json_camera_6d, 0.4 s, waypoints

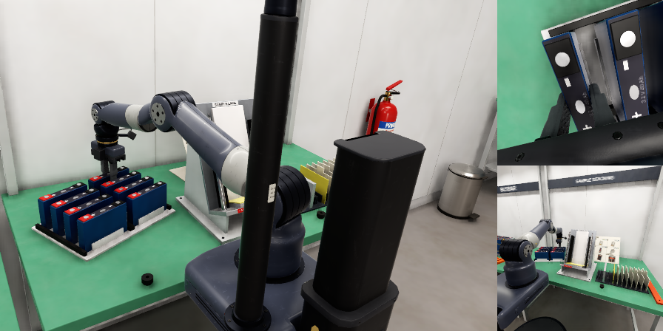R -462 40 1356, -8 92 40, 84 27 -47, 27. Base. Camera 704, 8 -91 -40
{"arm": {"position": [-0.462, 0.040, 1.356], "rotation": [0.536, -0.295, 0.791, 0.840, 0.274, -0.468], "gripper": 0.027}, "base": [0.000, 0.000, 0.000]}

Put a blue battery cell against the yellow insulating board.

{"arm": {"position": [-0.440, -0.057, 1.307], "rotation": [0.525, -0.270, 0.807, 0.834, 0.354, -0.424], "gripper": 0.001}, "base": [0.000, 0.000, 0.000]}
